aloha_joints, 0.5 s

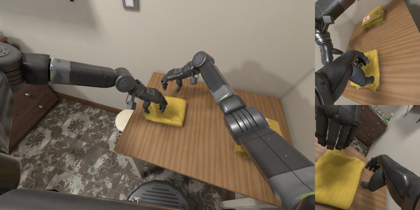R joints 59 2 -34 43 66 -74 -62, 595 -1 106, 1 9 -100, 18 98 9, 46, tips 15 16 124, 21 77 125, 4 77 125, -13 78 122, -27 80 109. L joints 93 37 -118 101 100 -27 -19, 439 66 115, -1 -1 -100, -29 96 -1, 46, tips 15 -16 124, 21 -77 125, 4 -77 125, -13 -78 122, -28 -80 109. Torso joints 342. Base. Camera 74 10 646, 60 7 -80, 12 -99 0
[1.626, 0.647, -2.059, 1.759, 1.751, -0.473, -0.337, 0.48, 0.015, -0.016, 0.124, 0.021, -0.077, 0.125, 0.004, -0.077, 0.125, -0.013, -0.078, 0.122, -0.028, -0.080, 0.109, 1.023, 0.036, -0.597, 0.759, 1.154, -1.283, -1.084, 0.48, 0.015, 0.016, 0.124, 0.021, 0.077, 0.125, 0.004, 0.077, 0.125, -0.013, 0.078, 0.122, -0.027, 0.080, 0.109, 0.342, 0.000, 0.000, 0.000]

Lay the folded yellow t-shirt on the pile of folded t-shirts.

[1.629, 0.636, -2.079, 1.868, 1.188, -0.457, 0.415, 0.48, 0.015, -0.016, 0.124, 0.021, -0.077, 0.125, 0.004, -0.078, 0.125, -0.013, -0.078, 0.122, -0.028, -0.080, 0.109, 1.005, 0.068, -0.582, 0.783, 1.177, -1.303, -1.119, 0.48, 0.015, 0.016, 0.124, 0.021, 0.077, 0.125, 0.004, 0.078, 0.125, -0.013, 0.078, 0.122, -0.027, 0.080, 0.109, 0.343, 0.000, 0.000, 0.000]
